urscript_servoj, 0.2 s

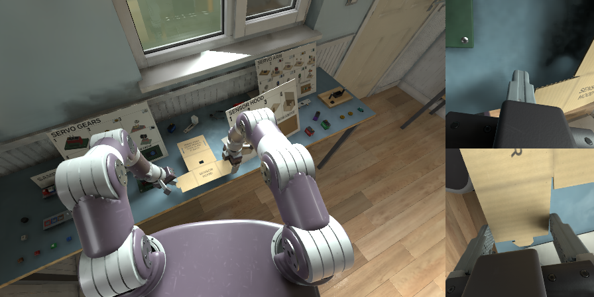R joints -12 75 18 62 15 27 -114, 502 -73 51, -4 11 -99, 93 38 1, 81. L joints 14 55 56 59 78 25 -68, 429 187 38, 15 -39 -91, 34 -84 41, 0. Torso joints 841. Base. Camera 14 -4 944, 55 -4 -84, -7 -100 0
servoj([-0.2009, 1.3050, 0.3099, 1.0882, 0.2566, 0.4630, -1.9864]) # right
rq_move(34) # right
servoj([0.2462, 0.9652, 0.9807, 1.0344, 1.3559, 0.4343, -1.1839]) # left
rq_move(255) # left
set_torso([0.841])
set_base([0.000, 0.000, 0.0000])

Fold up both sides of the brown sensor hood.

servoj([-0.2198, 1.3152, 0.3038, 1.0893, 0.1754, 0.4426, -1.8953]) # right
rq_move(61) # right
servoj([0.2290, 1.0152, 0.9790, 0.9849, 1.3781, 0.4310, -1.1880]) # left
set_base([0.000, 0.000, -0.0004])
